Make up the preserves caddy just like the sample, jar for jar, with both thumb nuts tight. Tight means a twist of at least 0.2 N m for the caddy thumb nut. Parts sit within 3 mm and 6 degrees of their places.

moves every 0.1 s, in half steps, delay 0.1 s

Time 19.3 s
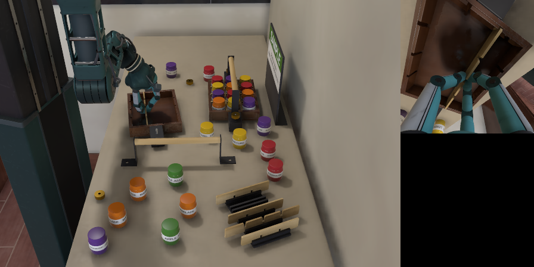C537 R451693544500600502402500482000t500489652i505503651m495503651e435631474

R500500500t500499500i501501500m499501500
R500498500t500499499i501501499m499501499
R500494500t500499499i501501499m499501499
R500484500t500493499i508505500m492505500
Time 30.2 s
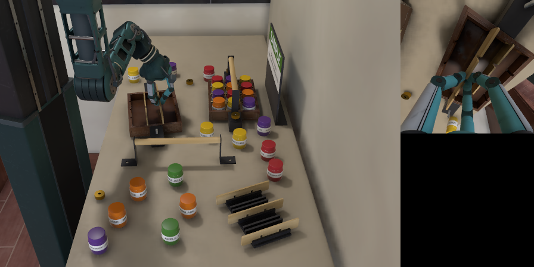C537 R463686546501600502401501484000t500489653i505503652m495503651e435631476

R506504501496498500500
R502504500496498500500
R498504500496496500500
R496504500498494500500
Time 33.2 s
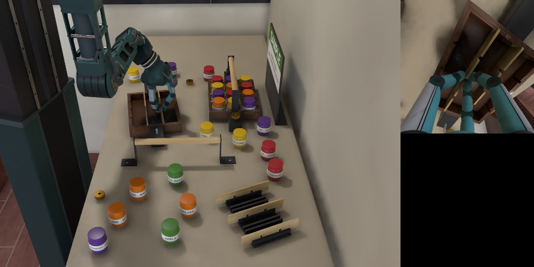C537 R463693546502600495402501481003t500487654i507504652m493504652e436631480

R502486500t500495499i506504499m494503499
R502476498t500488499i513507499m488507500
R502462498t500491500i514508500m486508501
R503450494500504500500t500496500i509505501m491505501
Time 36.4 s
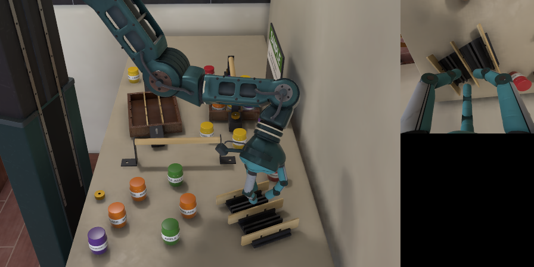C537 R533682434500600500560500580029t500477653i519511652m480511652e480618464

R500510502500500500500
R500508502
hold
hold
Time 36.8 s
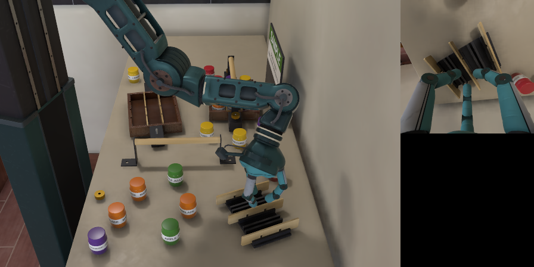C537 R533684434500600500560500580029t500477653i519511652m480511652e480617464

hold
R500514498t500503500i498499500m502499500
R501528494t500503499i496498499m503498499
R501536494t500512495i486492493m514492493
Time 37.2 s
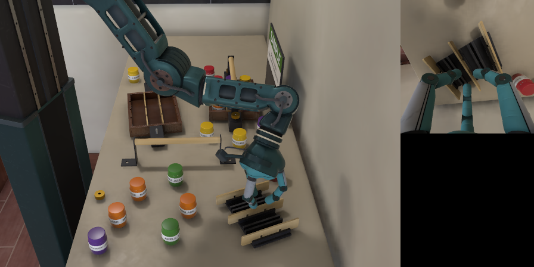C537 R533686434500600500560500580027t500479653i519511652m481511652e480617464

R500536496t500501500i499500500m501500500
R500528498t500507497i492495496m508495496
R500518498t500495503i506503504m495503504
R500510500
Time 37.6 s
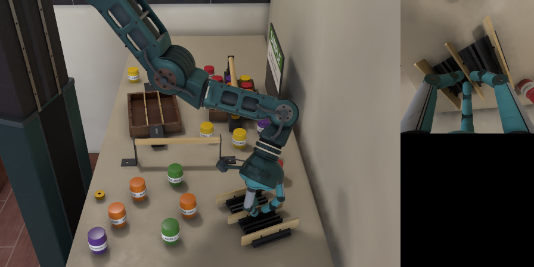C537 R533692433500600500560500580011t500485650i511507649m488507649e483615463

R498504500
hold
hold
hold
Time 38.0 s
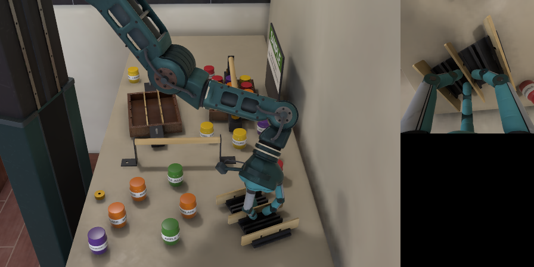C537 R533693433500600500560500580021t500481653i516509653m484509653e483615463

hold
hold
hold
hold
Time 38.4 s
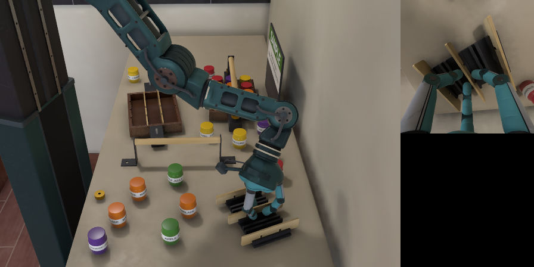C537 R533693433500600500560500580021t500481653i517510653m484509653e483615463

hold
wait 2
Rt500501500i499499500m501500500
Rt500506500i495497500m504497500
hold
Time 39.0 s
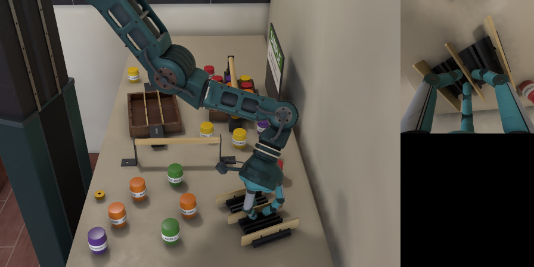C537 R533693433500600500560500580021t500481653i516509653m484509653e483615463

Rt500506500i495497500m505497500
Rt500506500i495497500m505497500
Rt500506500i495497500m505497500
Rt500504499i499499499m505497499
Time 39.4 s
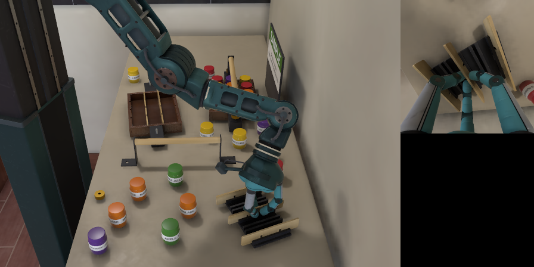C537 R533693433500600500560500580008t500489653i511506653m489506653e483615463

Rt500500499m506497499
R500500500t500503499i495497498m503499499
R500494500t500515493i479488488m516491489
R500488500t500526484i467481474m528484475
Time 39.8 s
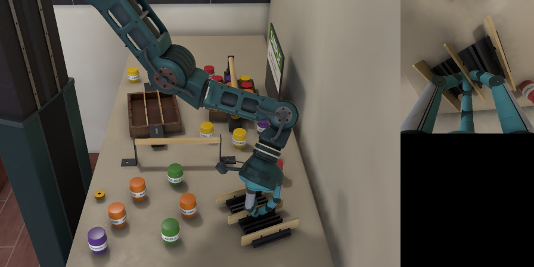C537 R533693433500600500560500580004t500491653i511507654m493504653e483615463

R498472500t500530478i461477463m535480465
R496454502m533481467
R491436513500490500500i462478464
R481420535500478500500
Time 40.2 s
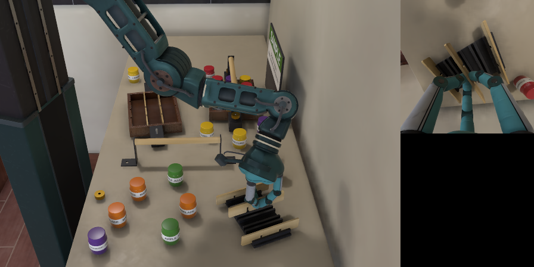C537 R533686433500600500559500581000t500494651i510506653m495503651e481617464

R465422557500462500500
R451442576500448502500
R444464586500440502500
R444482586500436502500
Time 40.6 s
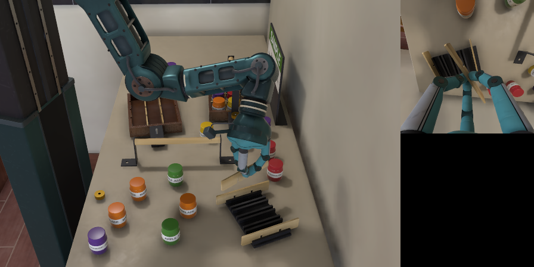C537 R525671446500600500532500595000t500494651i510506653m495503651e468624470

R445494584502436502500
R445498582502436500500
R445500582502436500500
R446498586500436500500
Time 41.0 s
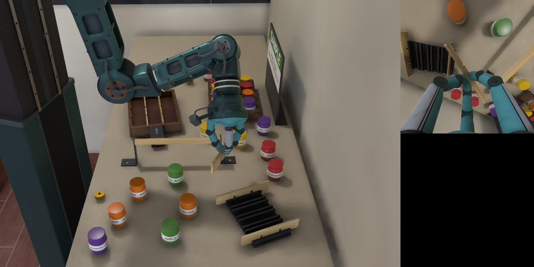C537 R513669463500600500486500599000t500494651i510506653m495503651e449630476

R448498588502436500500
R446502588502438500500
R444504588502438500500
R444502586502438500500
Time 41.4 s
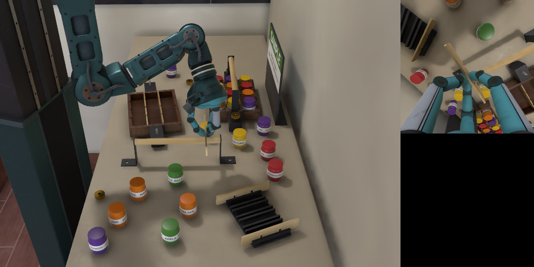C537 R501669482500600499442501582000t500494651i510506653m495503651e433631475

R444502586502436502500
R446504588502436502500
R446504588502438502500
R446502590502438502500
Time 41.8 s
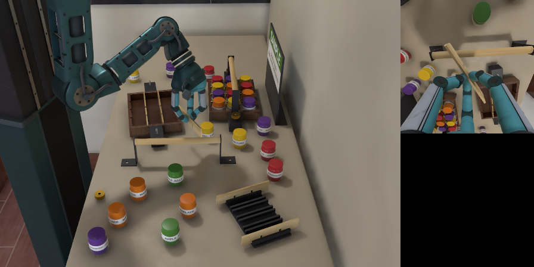C537 R489670500500600499412501547000t500494651i510506653m495503651e426630468

R444500590504438502500
R442498587504436502500
R444500586502436500500
R446502588502438500500
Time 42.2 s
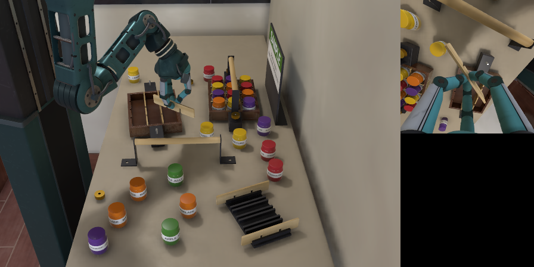C537 R477669518500600499400500502000t500494651i510506653m495503651e428630463

R448508588502438502500
R447514584502438504500
R449524578502440502500
R454536572502446502500
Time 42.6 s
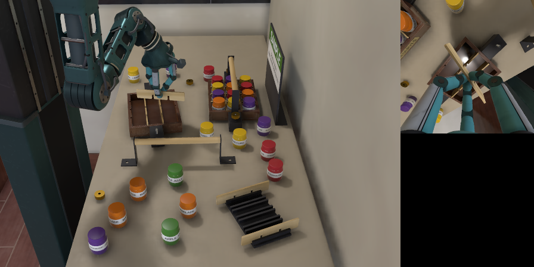C537 R465671536500600499410500457000t500494651i510506653m495503651e433630466

R463542557502460502500m533481468
R479542534502476502500
R492536517
R497524506502498500500
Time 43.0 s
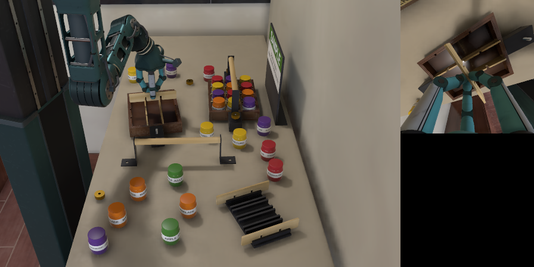C537 R459680546500600499424499435000t500495651i510506653m495503651e434631470

R500514502
R500508500502500500500
R500504500
hold
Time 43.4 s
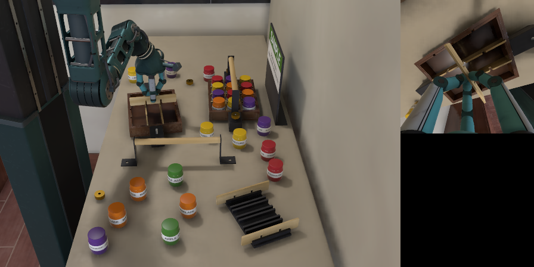C537 R458683546500600500424500435000t500495651i510506653m495503651e434631470

hold
hold
R500502502498500504500
R498508504493498507500
R498510504491498507500
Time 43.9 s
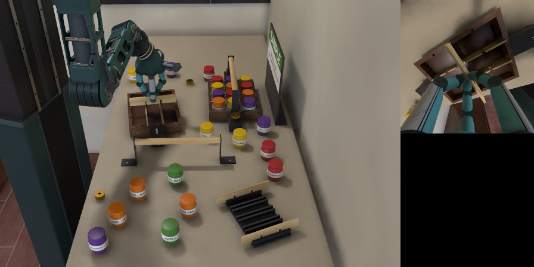C537 R458683546499600499424499435000t500495651i510506653m495503651e434631470

R500508502
R500506502498502502500
R500506496500506502500
R503504492500508500500
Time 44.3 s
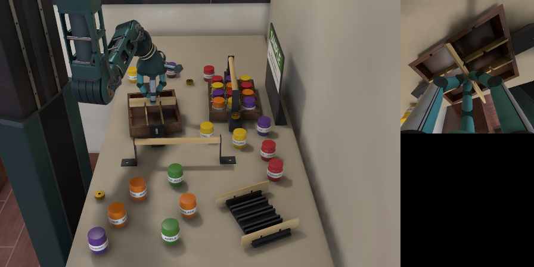C537 R458685547495600495424493435000t500495651i510506653m495503651e435631473

R503502492500508500500
hold
R500504502500500498500
R497506506501498494500
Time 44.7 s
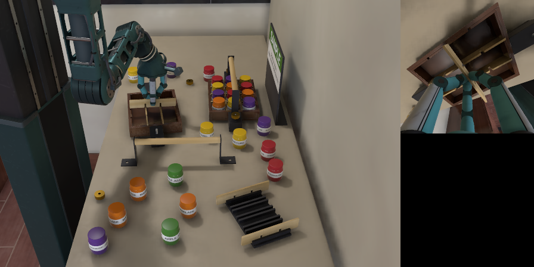C537 R458685546495600496421493439000t500494651i510506653m495503651e435631473

R497504506501498494500
R498502502501496494500
R500504498500494496500
R500504496500492498500
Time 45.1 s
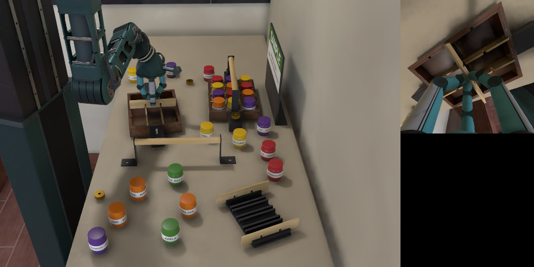C537 R458686547499600496422497437000t500495651i510506653m495503651e435631473

R500502496500492498500
R498502496
R498504498500502496500
R498504502501506494500
